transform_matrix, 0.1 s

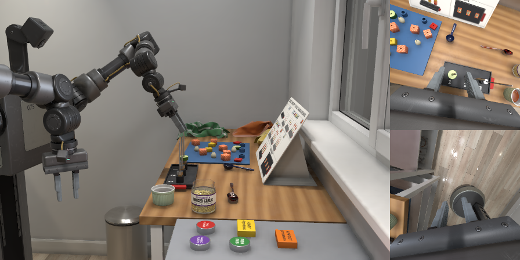R 400 -269 102, 0 0 -100, -71 -71 0, 32. L 527 309 180, 51 13 -85, 25 -97 0, 48. Base. Camera 1057 -1172 511, -30 93 -21, 95 31 0
right matrix: 0.707 -0.708 -0.002 0.400 -0.708 -0.707 0.000 -0.269 -0.001 0.001 -1.000 0.102; gripper: 0.032
left matrix: 0.822 0.248 0.513 0.527 0.213 -0.969 0.128 0.309 0.529 0.004 -0.849 0.180; gripper: 0.048
base: 0.000 0.000 0.000

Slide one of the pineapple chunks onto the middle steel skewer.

right matrix: 0.707 -0.708 -0.001 0.400 -0.708 -0.707 -0.001 -0.268 0.000 0.001 -1.000 0.102
left matrix: 0.820 0.290 0.494 0.529 0.250 -0.957 0.146 0.349 0.515 0.004 -0.857 0.198; gripper: 0.051
